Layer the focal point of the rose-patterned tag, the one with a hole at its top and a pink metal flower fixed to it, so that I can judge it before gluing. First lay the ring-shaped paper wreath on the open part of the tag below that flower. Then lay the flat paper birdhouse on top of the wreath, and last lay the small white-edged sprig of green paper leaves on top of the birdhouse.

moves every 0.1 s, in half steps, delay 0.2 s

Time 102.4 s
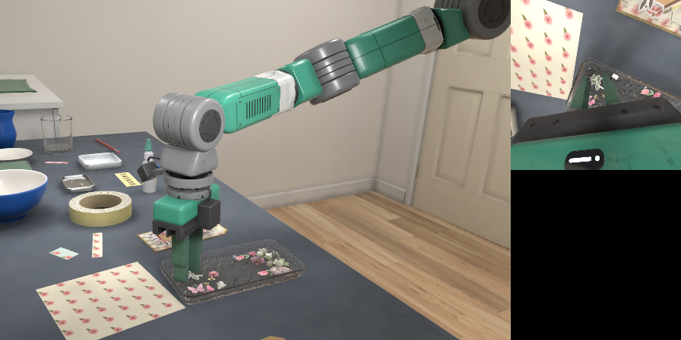C518 R481597408500600500539500592021e536526474

hold
hold
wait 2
R504502502
R504496502500500500509
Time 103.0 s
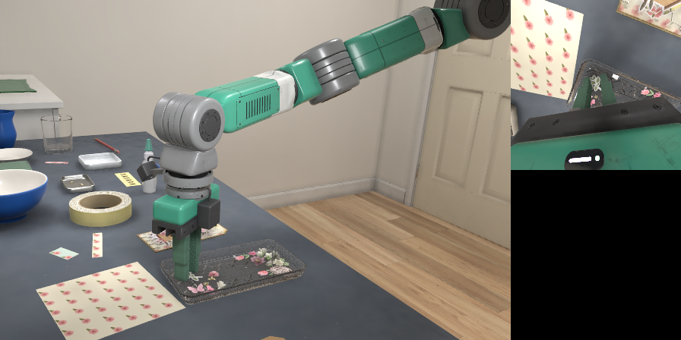C518 R481597408500600500539500592018e536526475

R502490502
R498486500
R498482498
R502480500
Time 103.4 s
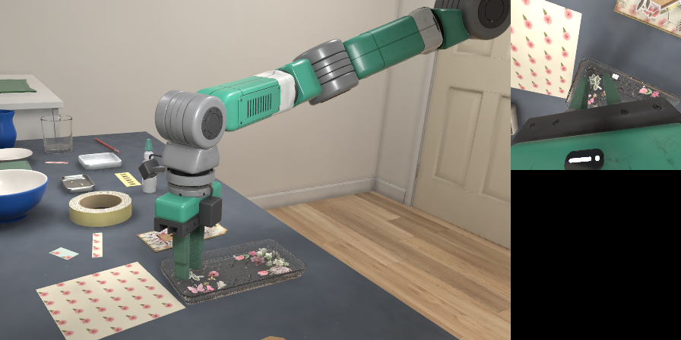C518 R481596409500600500539500592027e535526476

R502486500
R500494500
hold
hold
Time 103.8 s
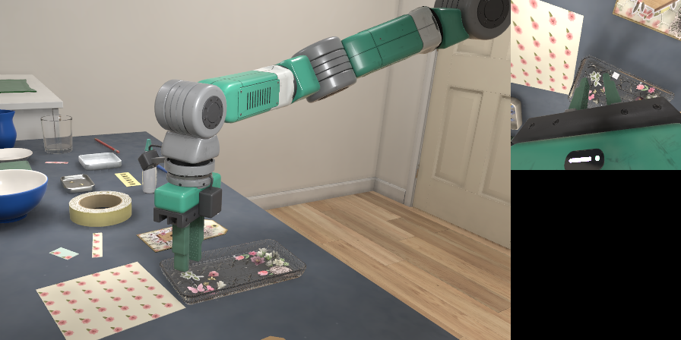C518 R481592409500600500539500592027e535525477

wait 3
R502506498500506500500
R504510498500512500500
R504518498500510498500
R502520498
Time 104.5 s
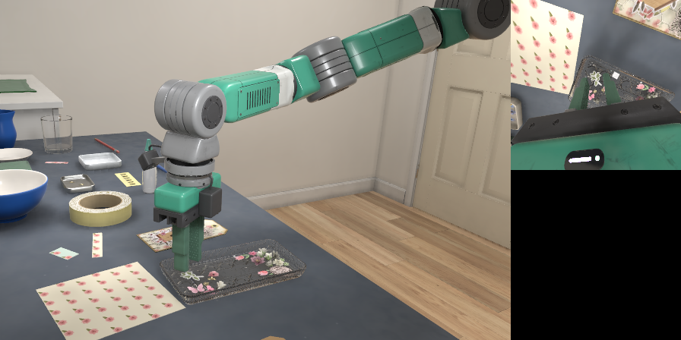C518 R481593408500600500540500591027e535525476

R500518498
R500510500
R500506502
R500506502
